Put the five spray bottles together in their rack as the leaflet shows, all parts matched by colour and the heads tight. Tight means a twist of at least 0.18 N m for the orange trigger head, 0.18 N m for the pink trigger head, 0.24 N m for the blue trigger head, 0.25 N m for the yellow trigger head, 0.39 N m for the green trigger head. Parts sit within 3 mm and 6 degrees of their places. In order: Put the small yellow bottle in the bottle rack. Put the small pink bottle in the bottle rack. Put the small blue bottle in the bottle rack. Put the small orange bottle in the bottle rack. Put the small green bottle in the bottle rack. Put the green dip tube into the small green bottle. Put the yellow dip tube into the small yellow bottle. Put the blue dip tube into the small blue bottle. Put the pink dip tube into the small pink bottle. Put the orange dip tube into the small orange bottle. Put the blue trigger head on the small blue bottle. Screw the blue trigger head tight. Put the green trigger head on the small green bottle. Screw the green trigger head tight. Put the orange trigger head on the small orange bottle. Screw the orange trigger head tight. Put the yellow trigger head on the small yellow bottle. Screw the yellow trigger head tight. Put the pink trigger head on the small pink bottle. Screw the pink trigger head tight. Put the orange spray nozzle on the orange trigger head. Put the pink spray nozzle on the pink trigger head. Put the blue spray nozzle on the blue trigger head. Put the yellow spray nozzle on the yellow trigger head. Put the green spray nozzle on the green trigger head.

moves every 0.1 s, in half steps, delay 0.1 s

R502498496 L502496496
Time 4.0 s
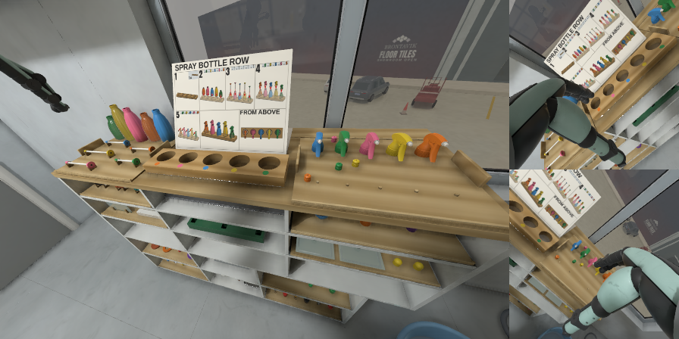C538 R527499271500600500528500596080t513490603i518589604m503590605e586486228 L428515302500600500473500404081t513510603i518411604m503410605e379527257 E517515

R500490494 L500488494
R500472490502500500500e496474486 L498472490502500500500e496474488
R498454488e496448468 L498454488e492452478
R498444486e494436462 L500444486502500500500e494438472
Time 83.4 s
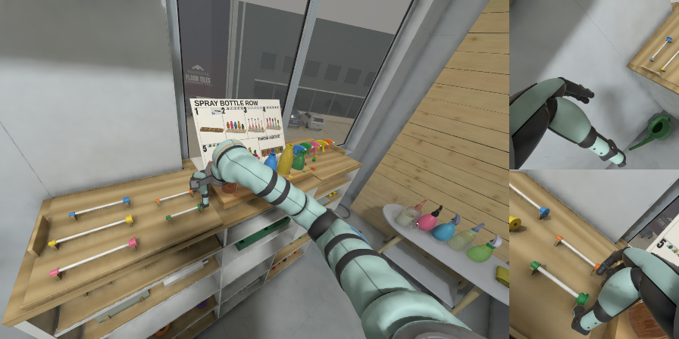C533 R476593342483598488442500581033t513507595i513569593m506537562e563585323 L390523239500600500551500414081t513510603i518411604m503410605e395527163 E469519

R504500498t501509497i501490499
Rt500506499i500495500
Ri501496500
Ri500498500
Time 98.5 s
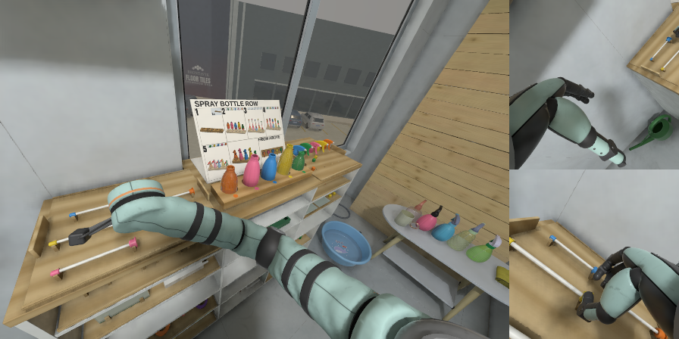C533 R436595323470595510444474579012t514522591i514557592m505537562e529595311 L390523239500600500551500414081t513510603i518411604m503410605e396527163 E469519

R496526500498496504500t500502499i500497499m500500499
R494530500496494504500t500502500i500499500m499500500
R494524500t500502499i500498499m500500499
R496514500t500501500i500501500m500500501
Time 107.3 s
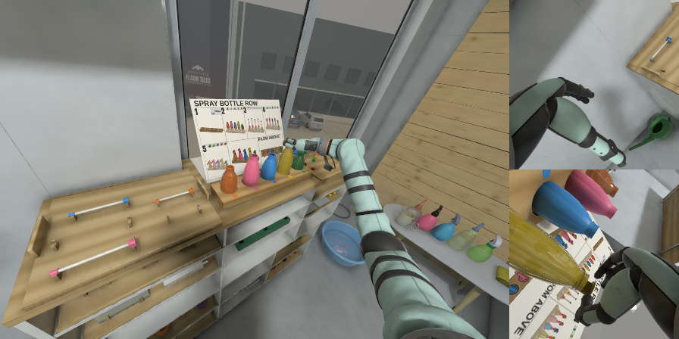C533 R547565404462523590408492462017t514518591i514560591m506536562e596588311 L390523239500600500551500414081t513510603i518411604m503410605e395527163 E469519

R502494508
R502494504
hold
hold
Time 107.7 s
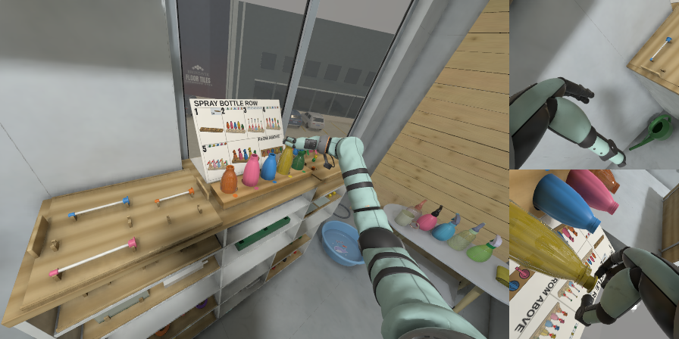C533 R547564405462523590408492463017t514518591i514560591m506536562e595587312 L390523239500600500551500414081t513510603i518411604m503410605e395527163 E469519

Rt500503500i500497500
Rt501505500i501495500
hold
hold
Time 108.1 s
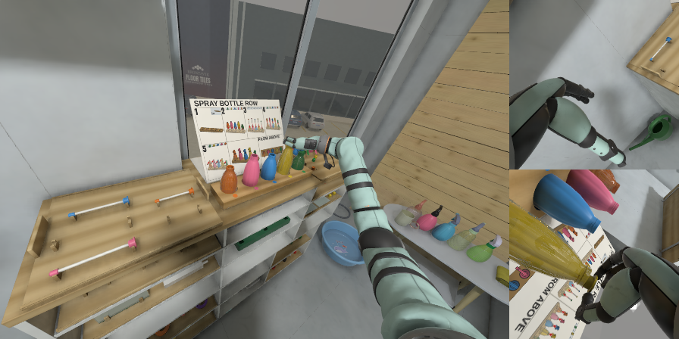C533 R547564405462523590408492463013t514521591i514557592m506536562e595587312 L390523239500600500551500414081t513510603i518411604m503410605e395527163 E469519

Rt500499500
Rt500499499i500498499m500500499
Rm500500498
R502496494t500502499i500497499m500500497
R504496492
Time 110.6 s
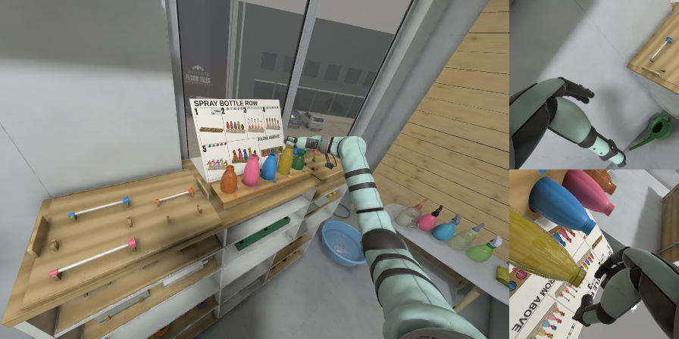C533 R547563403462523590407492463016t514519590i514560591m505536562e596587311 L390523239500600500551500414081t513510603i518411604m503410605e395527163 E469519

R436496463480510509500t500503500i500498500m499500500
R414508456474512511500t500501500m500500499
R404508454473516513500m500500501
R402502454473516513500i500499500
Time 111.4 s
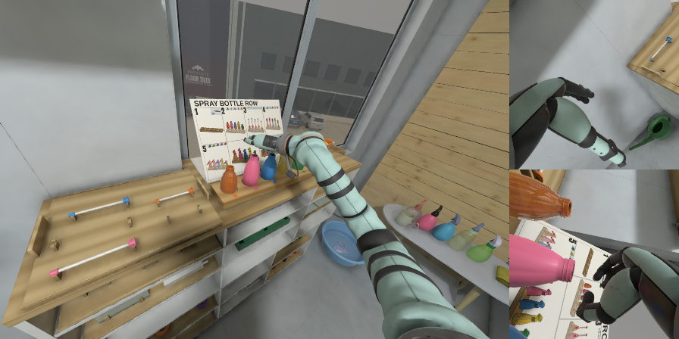C533 R507564381476554580406466495012t514522590i514556591m505537561e591587315 L390523239500600500551500414081t513510603i518411604m503410605e395527163 E469519

R402496454471516513500e419506534
R402496454471516513500e411504532
R402496454471514515500e405502526
R402496454473516515500e401500520
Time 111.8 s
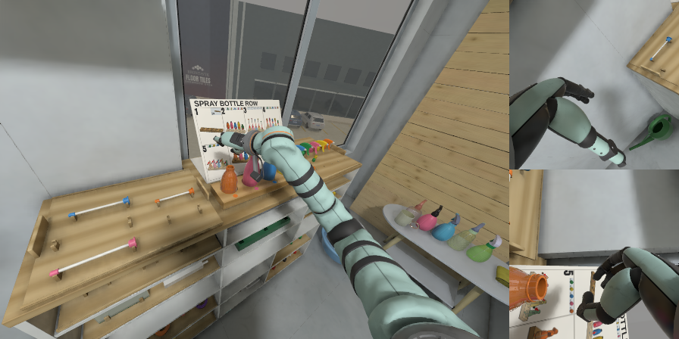C533 R486565370480570569410459515012t514522591i515556592m505536562e571587321 L390523239500600500551500414081t513510603i518411604m503410605e395527163 E469519

R402494454473516513500e397496515
R404494454471516513500e394494507
R404494454471516513500e394492499
R404496454473516513500
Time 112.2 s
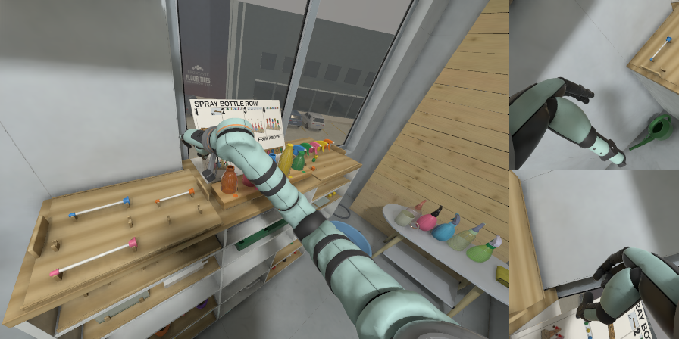C533 R464565359481582554417457536012t514522591i515556592m505536562e548586322 L390523239500600500551500414081t513510603i518411604m503410605e395527163 E469519

R404496454473516515500
R408498456473516515500
R416516462473516513500
R426536467471516515500
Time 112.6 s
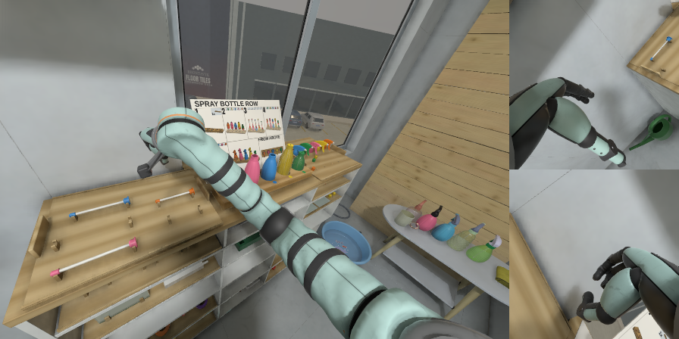C533 R445566349479590539426459553012t514522591i515556592m505536562e531583318 L390523239500600500551500414081t513510603i518411604m503410605e396527163 E469519

R443560473471516515500
R453580478473514513500
R457590480473514513500e483534473
R461586482475514513500e495520486
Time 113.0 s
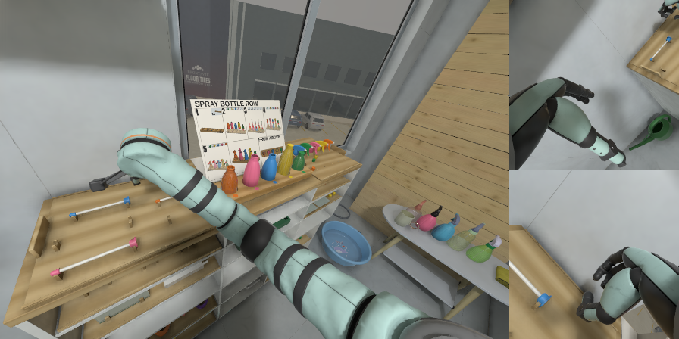C533 R431584341474595518438469572012t514522591i515556592m505536562e520589309 L391523239500600500551500414081t513510603i518411604m503410605e396527163 E469519

R471564485480512511500e500510494
R482540491486508509500e500504498
R492518494e500500502
Re500498502
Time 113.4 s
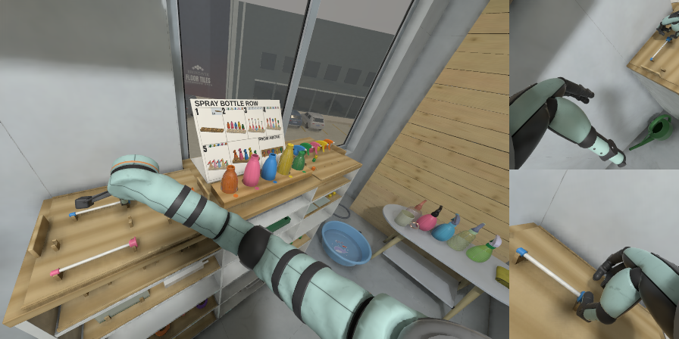C533 R426595339470595510444474579012t514522591i515556592m505536562e520591308 L391523239500600500551500414081t513510603i518411604m503410605e396527163 E469519

hold
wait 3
R504498500
R506498502
hold
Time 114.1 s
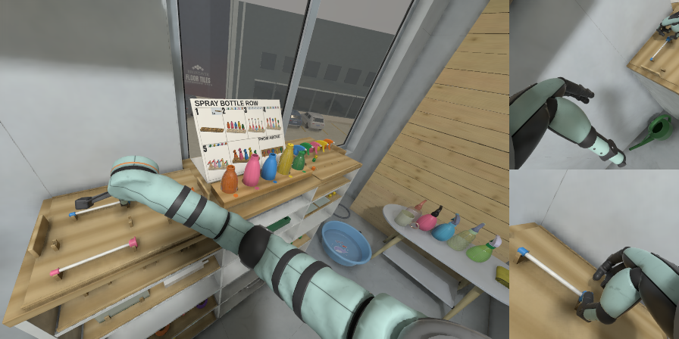C533 R426595339470595510444474579012t514522591i515556592m505536562e520591308 L391523239500600500551500414081t513510603i518411604m503410605e396527163 E469519

hold
hold
R502496500494500498500
R500494502486498495500
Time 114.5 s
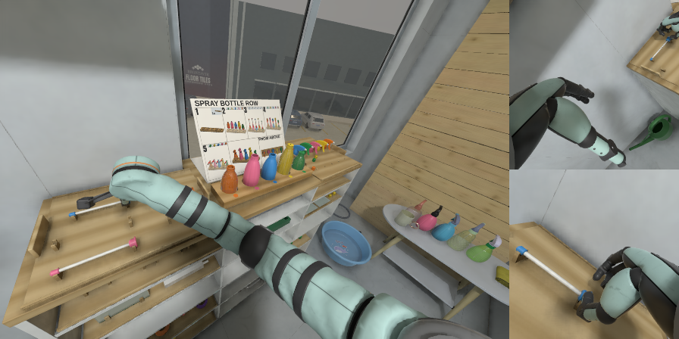C533 R426595339470595508444476579012t514522591i515556592m505536562e520590308 L391523239500600500551500414081t513510603i518411604m503410605e396527163 E469519

R498494504477496489500e478462507
R496494506471496487500e479444513
R498492506475498489500
R500492504482498493500
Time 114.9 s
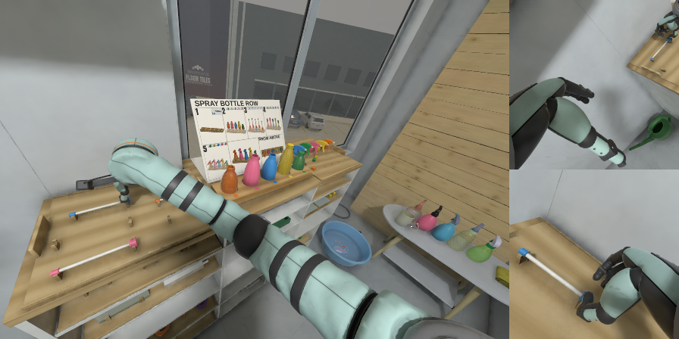C533 R425594340479597492441494580012t514522591i515556592m505536562e517583309 L391523239500600500551500414081t513510603i518411604m503410605e396527163 E469519

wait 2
R504496498500500500500
hold
R502498498
R502506496
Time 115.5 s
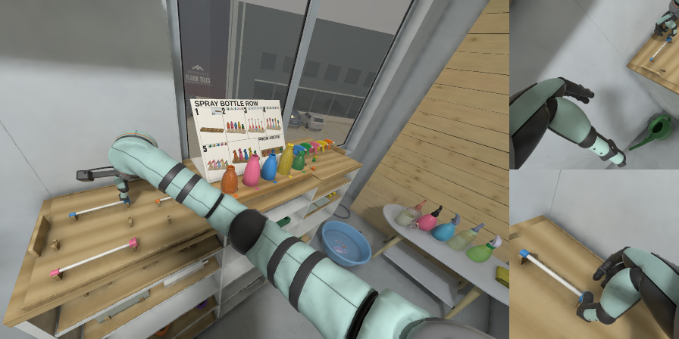C533 R425594340481597485440500580012t514522591i515556592m505536562e514579309 L391523239500600500551500414081t513510603i518411604m503410605e396527163 E469519

R500516496502500500500t501502500i500498500
R498526494t500503499i500497499m500500499
R498532492t500502500i500499500m500500501
R500526494t500501499i500498499m500500499
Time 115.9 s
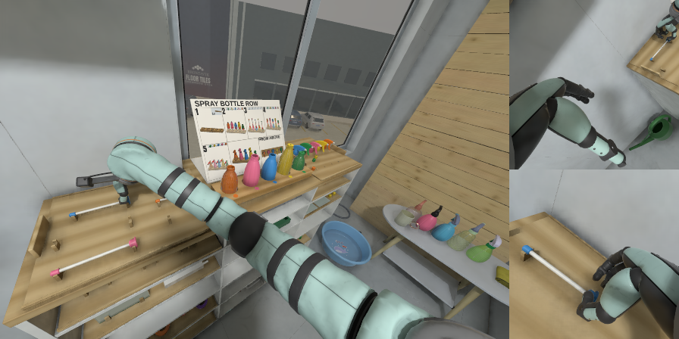C533 R424598339482597486440500580010t514523590i515555592m505536562e514581309 L391523239500600500551500414081t513510603i518411604m503410605e396527163 E469519

R500514496500502500500t500501500i500498500m500500501
R502506498t500503500i500495500
Rt500504501m500500501
Ri500495500
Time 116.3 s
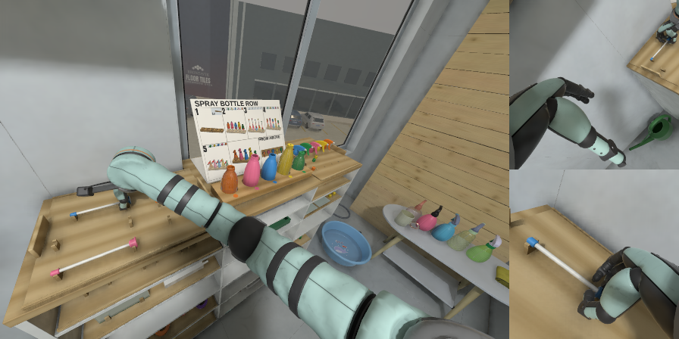C533 R423603339482597487441500580007t514525590i515553591m505536562e515583308 L391523239500600500551500414081t513510603i518411604m503410605e396527163 E469519

Rt500503500i500495500
Ri500495500
Rt500503500i500495500
Rt500503500i500495500
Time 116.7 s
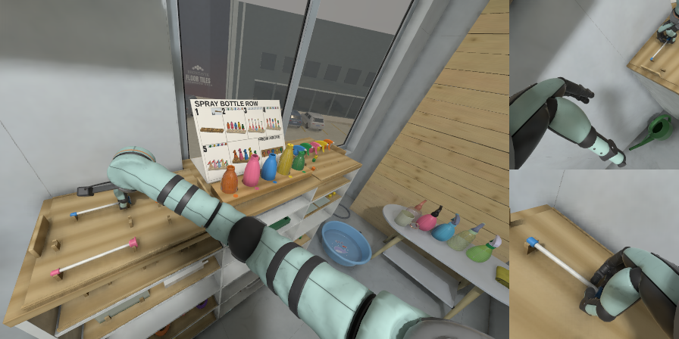C533 R423603339482597487441500580000t514529591i516546592m505536562e514583308 L391523239500600500551500414081t513510603i518411604m503410605e396527163 E469519

Rt500499500i500499500
Rt501502498i501498498m500500499
R502498498i501497497m500500498
R502486498t501504499i501496498m500500497
R504470496500498500500t500503499
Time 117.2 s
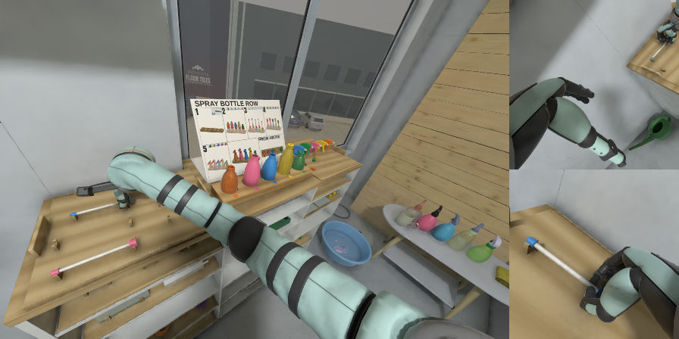C533 R423602339482597486441500580000t515530590i516544591m505536560e514583308 L391523239500600500551500414081t513510603i518411604m503410605e396527163 E469519

R510450494504498500500m500500497
R519438487508496498500
R543440472516490495500t500502499i500498499e525500517
R566446457526484493500e545518522
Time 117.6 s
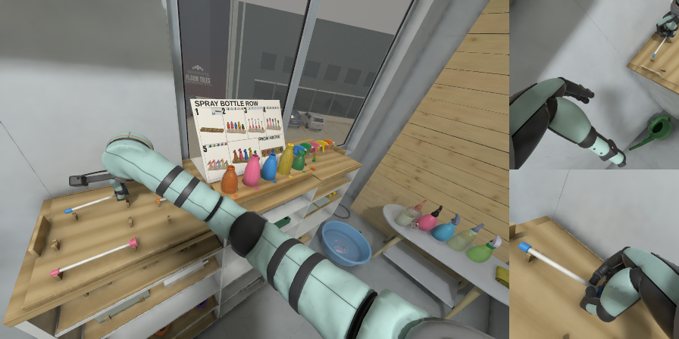C533 R426592337483598491438497579000t515530590i516544592m505536557e515581309 L391523239500600500551500414081t513510603i518411604m503410605e396527163 E469519

R580450448530480491500
R584452446532478489500
R586454452534478488500t501503499i501497499
R587458466534480488500
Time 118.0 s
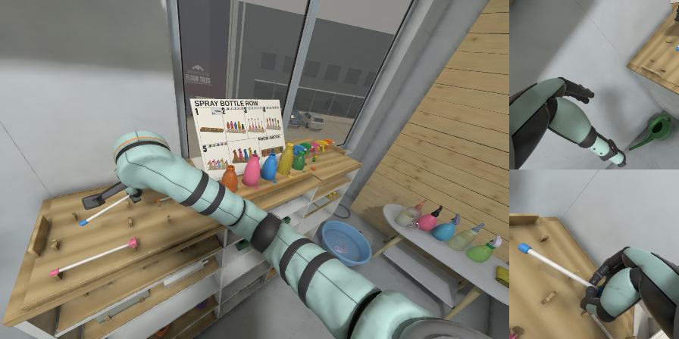C533 R446580326488598516425480563000t514530590i516544592m505536557e528586315 L391523239500600500551500414081t513510603i518411604m503410605e396527163 E469519

R590464498533480486500t501504499m500501499
R591470528533478486500i500497498
R594474544532478489500
R594476552532478489500
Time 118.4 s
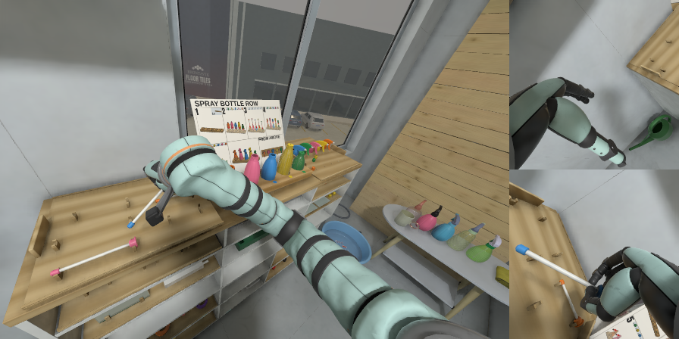C533 R466573332489591539415471544000t515530591i516544592m505537556e545587321 L391523239500600500551500414081t513510603i518411604m503410605e396527163 E469519

R592476554534480488500
R592474554534480488500
R592472552534478488500t500503499e596508488
R592470552534478488500
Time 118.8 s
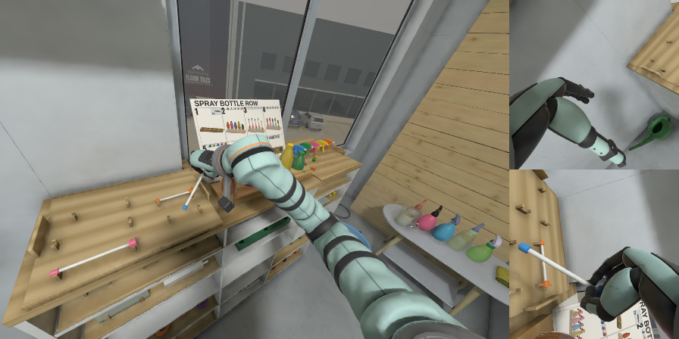C533 R485568346487579560407469521000t515530591i516544592m505537556e567588321 L390523239500600500551500414081t513510603i518411604m503410605e395527163 E469519

R588464552534480490500
R586460550534480490500t501503498
R586460550536480490500e565504473
R588458550536480490500t501503499e553508472
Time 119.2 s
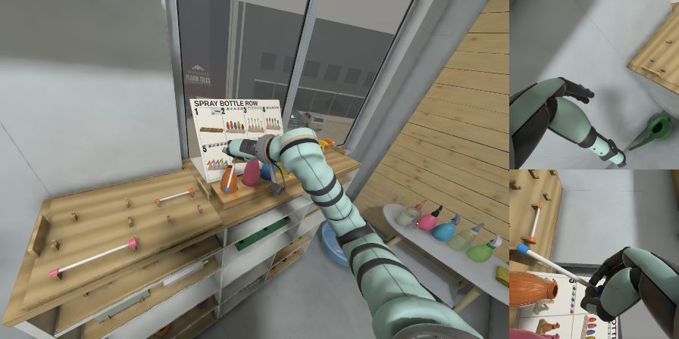C533 R504559359480561576404472497000t515530590i516544592m505537556e586588317 L390523239500600500551500414081t513510603i518411604m503410605e395527163 E469519

R586458552534480488500e543504476
R585458554536478488500e531502481
R577460561536478490500e514502491
R565464569536480490500e496496504
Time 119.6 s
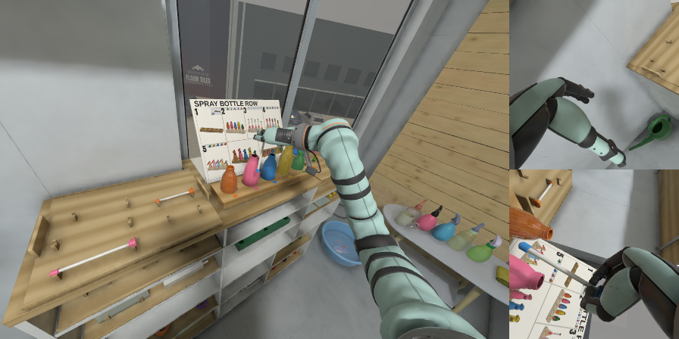C533 R521550373469541586405481475000t515530591i516544592m505537556e593588313 L390523239500600500551500414081t513510603i518411604m503410605e395527163 E469519

R551470576534482490500e479490517
R539476576530484491500e469486523
R527488557520490493500e473488519
R515498531510496498500
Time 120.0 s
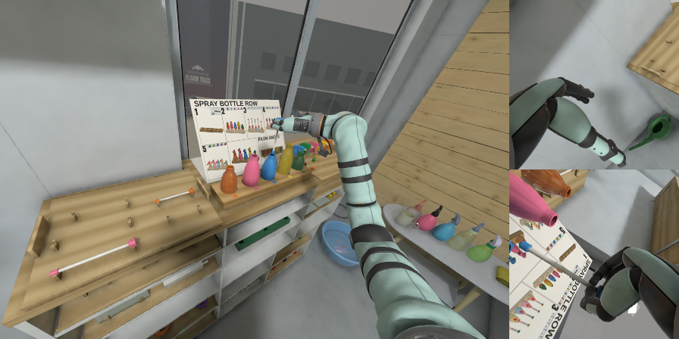C533 R529545390460525588409492460000t515530591i516544592m505537556e589585316 L390523239500600500551500414081t513510603i518411604m503410605e395527162 E469519

R506500510
hold
R500498498m500500501
hold
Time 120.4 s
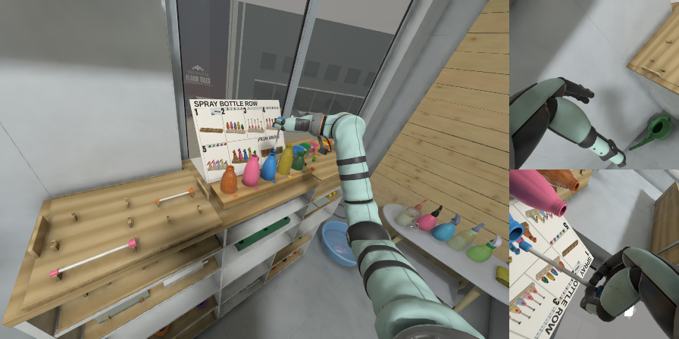C533 R530545391459523588409493460000t515530591i516544592m505537556e588586317 L390523239500600500551500414081t513510603i518411604m503410605e395527163 E469519

hold
R500496498
R500498496
R498502494500500502500
R498512492500500504500
R498522492
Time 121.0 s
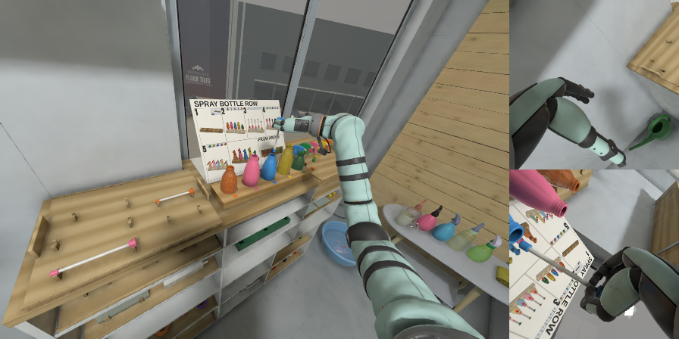C533 R529546391459523588409492460000t515530591i516544592m505537557e588588316 L390523239500600500551500414081t513510603i518411604m503410605e395527163 E469519

R500534494500500502500
R500550496
R502562498
R502568496
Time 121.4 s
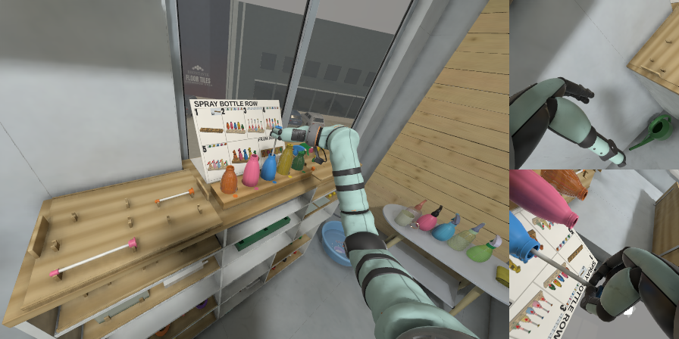C533 R529554390459522589409491460000t515530591i516544592m505537557e588593313 L390523239500600500551500414081t513510603i518411604m503410605e395527163 E469519

R502562494
R502546496
R502528496e488522491
R502516496
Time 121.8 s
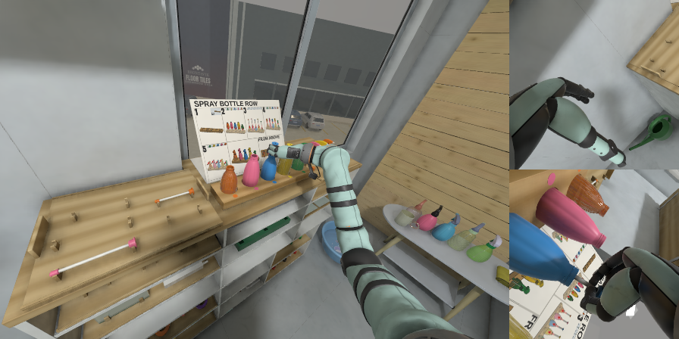C533 R529569390459522589409491460000t515530591i516544592m505537557e586603307 L390523239500600500551500414081t513510603i518411604m503410605e395527163 E469519

R502508498t500501499i500499499
Rt500501500i500499500
Rt500499500i500501500
Rt500498500i500502500
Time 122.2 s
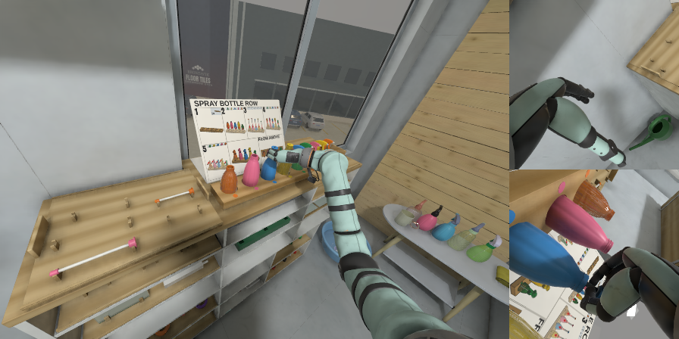C533 R530571389459522589409491460000t515530591i516545592m505537557e586604306 L390523239500600500551500414081t513510603i518411604m503410605e395527163 E469519

R500496498t500497500i500502500
Rt500497500i500503500
Rt500492500i499510499m500500502
Rt499489499i498513499m500499504
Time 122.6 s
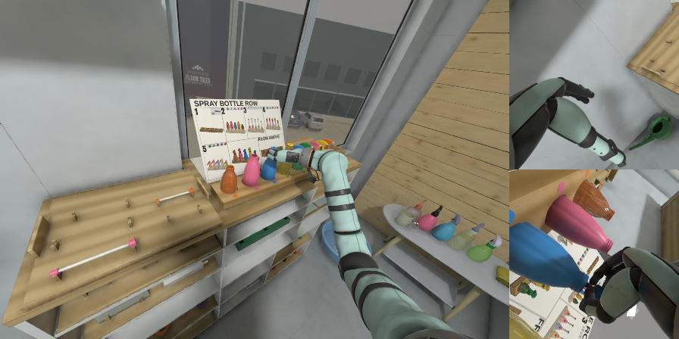C533 R530571389459523589409491460004t515526591i516548592m505537557e586604306 L390523239500600500551500414081t513510603i518411604m503410605e395527163 E469519

Rt499493499m500499504
Rm500500503
Rm500500502
hold
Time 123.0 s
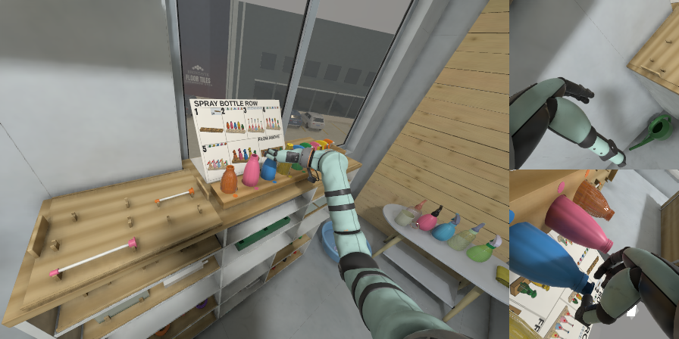C533 R530571389459523589409491460017t514518590i514560591m505537561e586604306 L390523239500600500551500414081t513510603i518411604m503410605e395527163 E469519

hold
hold
hold
hold
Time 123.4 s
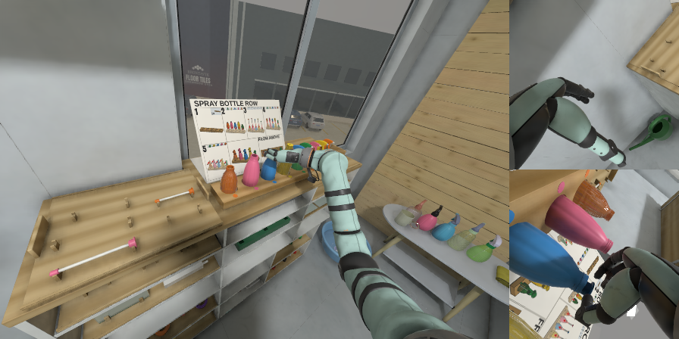C533 R530571389459523589409491460017t514518590i514560591m505536562e586604306 L390523239500600500551500414081t513510603i518411604m503410605e395527163 E469519

R500496496
hold
R500498498
R500498498
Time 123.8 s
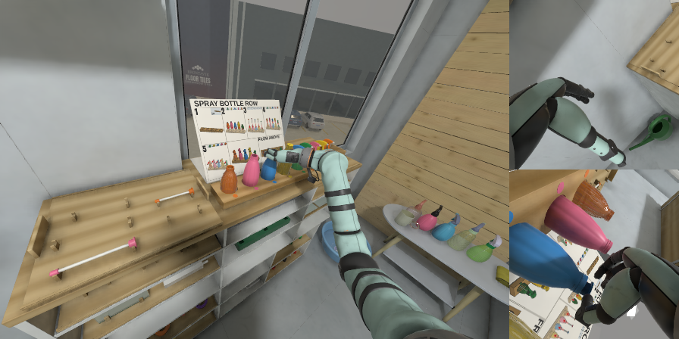C533 R530571389459523589409491460017t514518590i514560591m505536562e586604306 L390523239500600500551500414081t513510603i518411604m503410605e395527163 E469519

hold
hold
R502494504
R502494510
R501494512
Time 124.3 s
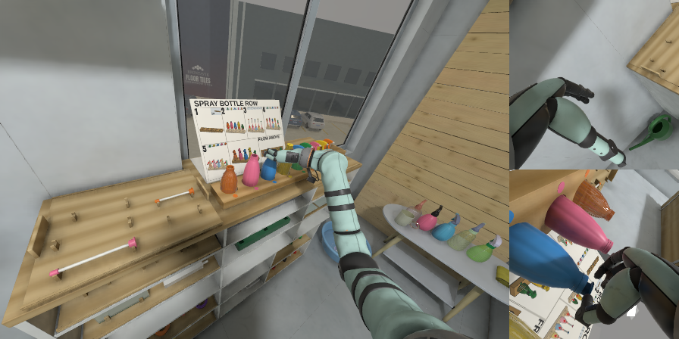C533 R529571390459522588409491460017t514518590i514560591m505536562e586604307 L390523239500600500551500414081t513510603i518411604m503410605e395527163 E469519

R502494510
hold
hold
R500496498t500502500i500497500
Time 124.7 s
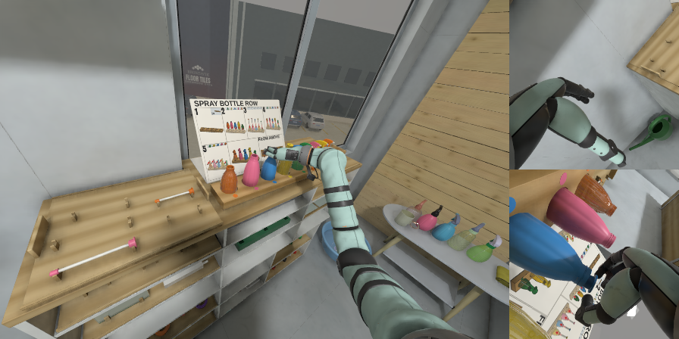C533 R530570392459523588409491460017t514518590i514560591m505536562e585602308 L390523239500600500551500414081t513510603i518411604m503410605e395527163 E469519

Rt501504500i501495500
hold
Rt500504500i500497500
R502496498t500503500
Rt500498500
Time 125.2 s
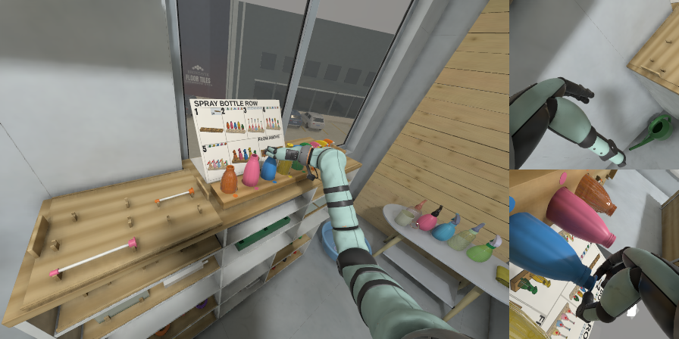C533 R529570392459523588409491460012t514522590i515556592m505536562e585602308 L390523239500600500551500414081t513510603i518411604m503410605e395527163 E469519

Rt500499500i500497499m500500498
R502496494
R504498492t500502500m500500497
R504500492
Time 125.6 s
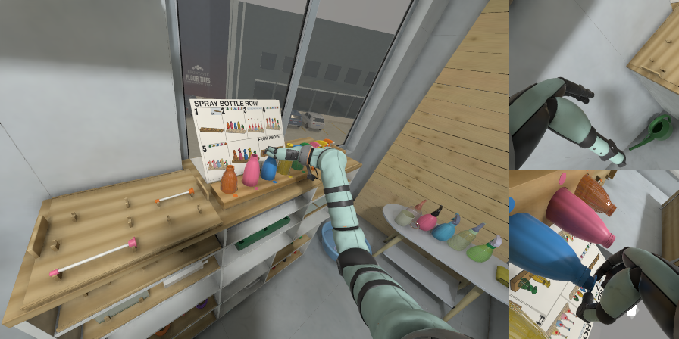C533 R530570391459523589409491460011t514521590i515553591m505536560e586603307 L390523239500600500551500414081t513510603i518411604m503410605e395527163 E469519

R502502494i500499500m500500498
Rt500500499i500501500m499500500
Rt500497500i499505500m500500502
Rt500496500i499507500m500500504
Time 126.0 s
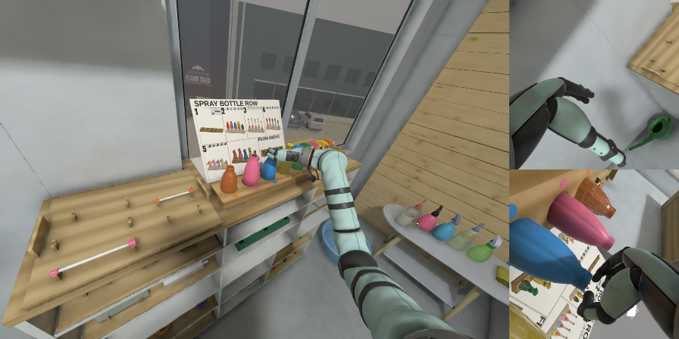C533 R530571391459522589409491460009t514523590i515553591m505536559e586603307 L390523239500600500551500414081t513510603i518411604m503410605e395527163 E469519

Rt500496501m500500503
hold
hold
hold
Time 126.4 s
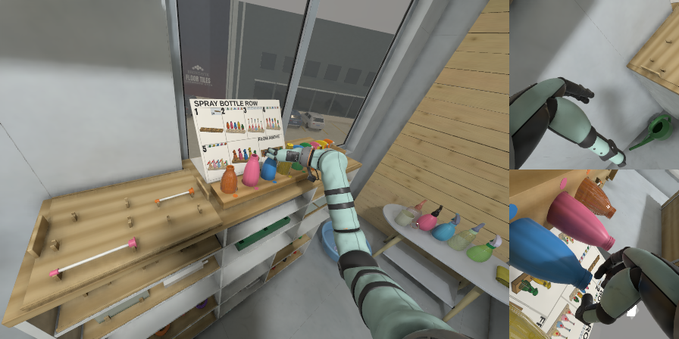C533 R530571391459523589409491460017t514519591i514560591m505536562e586603307 L390523239500600500551500414081t513510603i518411604m503410605e395527163 E469519

hold
hold
hold
R502494498t500499500i500502501
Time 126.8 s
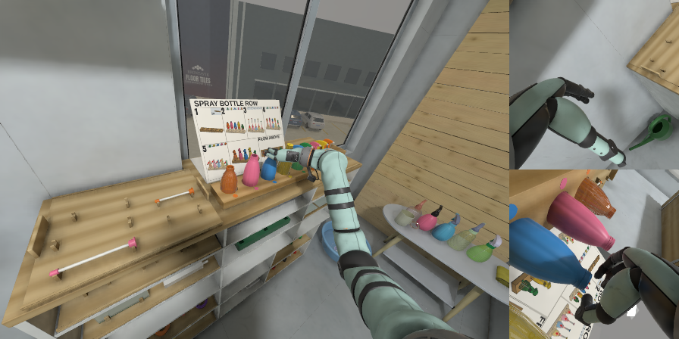C533 R530571391459523589409491460017t514518591i514560591m505536562e586603307 L390523239500600500551500414081t513510603i518411604m503410605e395527163 E469519

R502486494
R503478486498500502500t500503500i500497500
R502476462492504504500t500502499i500498499
R499480438484510507500t500504499i500497499m500500498
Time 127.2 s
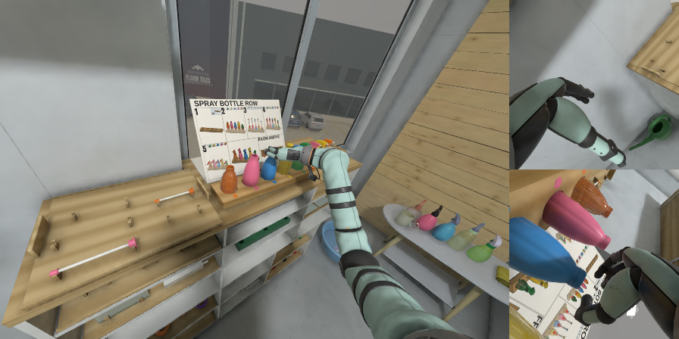C533 R530569390459523588409491460017t514518591i514561592m505536562e587602307 L390523239500600500551500414081t513510603i518411604m503410605e395527163 E469519

R492492416474514511500t500501500i500499500m500500501e534516464
R486504403469516513500t500501500i500498500m500500499e532520459
R466510407467518514500m500500501e519518471
R442512420465518516500e498510490
